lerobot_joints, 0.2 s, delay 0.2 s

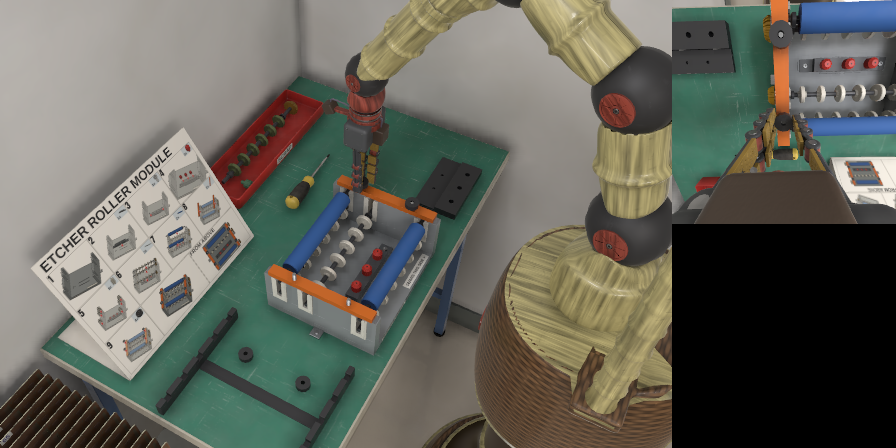R joints 15 17 37 93 1 33 164, 551 -137 138, 0 0 -100, -1 100 0, 27. Torso joints 361. Base. Camera 95 818 1232, 31 -57 -76, -88 -48 0
{"j1.pos": 15.0, "j2.pos": 16.7, "j3.pos": 37.1, "j4.pos": 92.6, "j5.pos": 0.5, "j6.pos": 33.3, "j7.pos": 164.0, "grip.pos": 20, "t1.pos": 360.9, "forward.pos": 0.0, "left.pos": 0.0, "turn_left.pos": 0.0}

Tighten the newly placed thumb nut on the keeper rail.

{"j1.pos": 15.1, "j2.pos": 16.7, "j3.pos": 37.0, "j4.pos": 92.5, "j5.pos": 0.6, "j6.pos": 33.6, "j7.pos": 163.7, "grip.pos": 32, "t1.pos": 360.9, "forward.pos": -0.1, "left.pos": 0.0, "turn_left.pos": 0.0}
